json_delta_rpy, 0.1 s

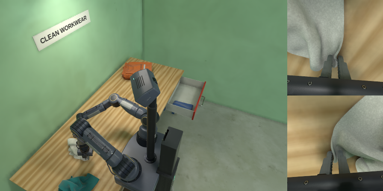R 602 -30 814, 0 10 -100, 5 99 10, 12. L 461 130 814, 8 4 -100, -91 -41 -9, 12. Base. Camera -269 627 2184, 31 -67 -68, -91 -41 -1

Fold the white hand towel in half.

{"right": {"position": {"x": -0.2, "y": 1.1, "z": 0.1}, "grip": 0.08}, "left": {"position": {"x": 0.9, "y": 1.1, "z": -0.8}, "grip": 0.08}}
